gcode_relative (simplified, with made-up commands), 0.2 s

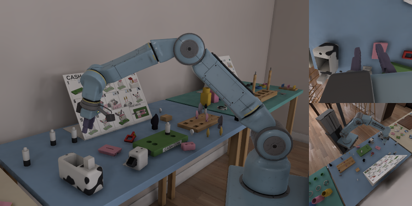R 692 128 112, 24 2 -97, 7 -100 -1, 33. Base. Camera 191 893 461, 29 -92 -27, -95 -31 2

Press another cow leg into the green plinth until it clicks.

G91 G1 X40.0 Y-35.0 Z-9.8 A-0.3 B-2.2 C1.0 S33.1
